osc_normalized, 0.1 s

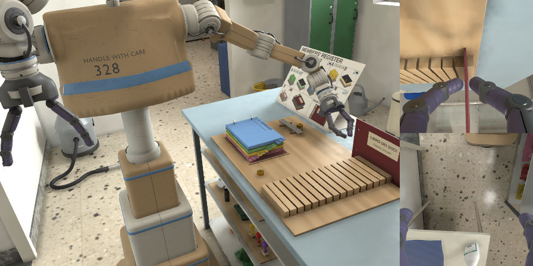R 471 -216 394, 0 0 -100, 0 100 0, 126, tips 0 -74 146, 0 74 147. L 269 697 84, 76 -2 -64, 2 100 0, 6, tips 0 11 146, 0 -11 146. Base. Camera 1090 -103 679, -85 26 -46, 34 93 -10

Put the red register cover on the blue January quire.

[-0.006, 0.002, 0.002, 0.000, 0.000, 0.000, -1.00, 0.000, 0.000, 0.000, 0.000, 0.000, 0.000, -0.005, 0.001, 0.000, 0.000, 0.000, 0.000, 0.90, 0.000, 0.000, 0.000, 0.000, 0.000, 0.000, 0.031, 0.000, 0.000]
